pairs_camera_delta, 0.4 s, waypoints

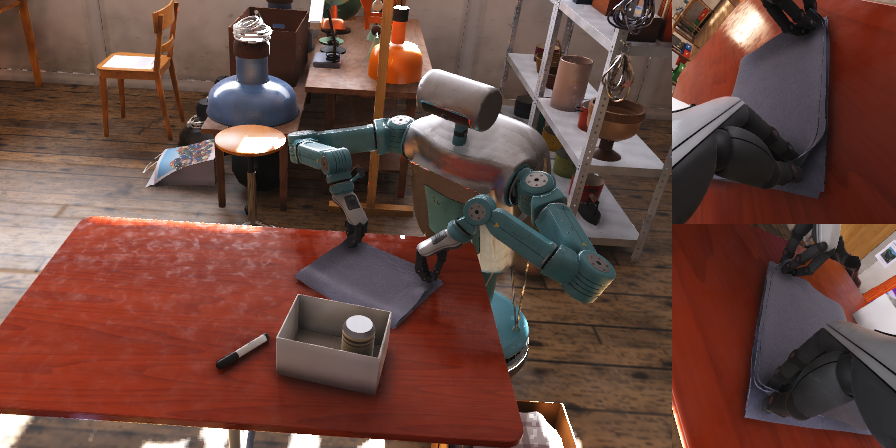R 47 47 1698, -7 82 57, 47 53 -71, 4, tips 15 31 126, 21 49 125, 4 51 127. L 239 129 1574, 3 86 52, 100 -3 0, 0, tips 15 -38 126, 21 -53 126, 5 -51 125. Camera 1684, 5 -85 -52

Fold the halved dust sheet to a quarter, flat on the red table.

R: position x=-2 y=+0 z=+1 rotation rx=+0.3 ry=+0.1 rz=+0.4 grip=+4 thumb thumb_x=-3 thumb_y=-13 thumb_z=+0 index index_x=-2 index_y=-7 index_z=-4 middle middle_x=+0 middle_y=-8 middle_z=-4 | L: position x=+2 y=+3 z=+1 rotation rx=-0.1 ry=+0.4 rz=-0.6 thumb thumb_x=+2 thumb_y=-20 thumb_z=-7 index index_x=-2 index_y=+14 index_z=-5 middle middle_x=+0 middle_y=+5 middle_z=-2
